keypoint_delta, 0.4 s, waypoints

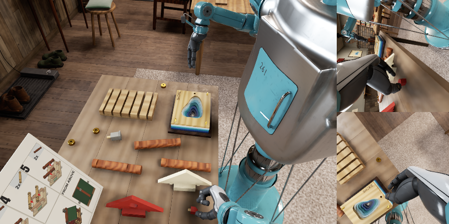R 110 597 870, -7 55 -83, -11 82 56, 12, tips 16 33 125, 21 60 126, 4 60 125. L 98 708 287, -57 82 9, -15 0 -99, 13, tips 15 -27 124, 16 -67 125, 6 -43 73. Base. Camera 748, 0 72 69, 100 -1 0

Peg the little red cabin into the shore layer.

R500500500499504502500496497t500500500i500500500m500500500 L488524504499499493499499502t499503501i499497501m500500501 B500500500
